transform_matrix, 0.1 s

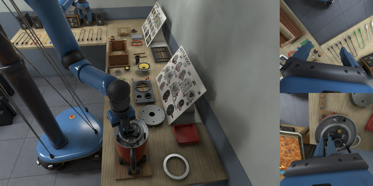R 77 -689 218, -1 0 -100, 95 -32 -1, 13. L 520 309 271, 0 0 -100, -16 99 0, 94. Base. Camera -157 -1033 841, 49 51 -70, 72 -69 0
right matrix: 0.315 0.949 -0.007 0.077 0.949 -0.315 -0.004 -0.689 -0.006 -0.005 -1.000 0.218; gripper: 0.013
left matrix: -0.987 -0.159 -0.001 0.520 -0.159 0.987 -0.001 0.309 0.001 -0.001 -1.000 0.271; gripper: 0.094
base: 0.000 0.000 0.000

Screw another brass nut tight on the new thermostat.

right matrix: 0.297 0.955 -0.007 0.077 0.955 -0.297 -0.003 -0.688 -0.005 -0.005 -1.000 0.217; gripper: 0.024
left matrix: -0.987 -0.159 -0.001 0.520 -0.159 0.987 -0.001 0.309 0.001 0.000 -1.000 0.271
